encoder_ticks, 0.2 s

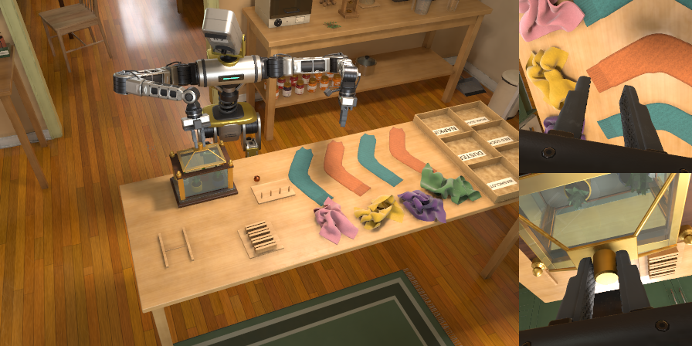R joints 118 56 -106 128 -94 76 64, 417 -182 258, 40 7 -91, -15 99 1, 21. L joints 115 78 -92 94 97 -94 -87, 445 429 318, 29 -9 -95, -92 24 -30, 30. Torso joints 481. Base. Camera 1832 -247 1449, -70 16 -69, 20 98 3
3395,2684,847,3499,983,2908,2772,21,3352,2932,1003,3118,3150,974,1057,30,481,0,0,2048

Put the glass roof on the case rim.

3396,2687,848,3499,984,2908,2770,0,3352,2932,1003,3119,3150,974,1057,30,481,0,0,2048
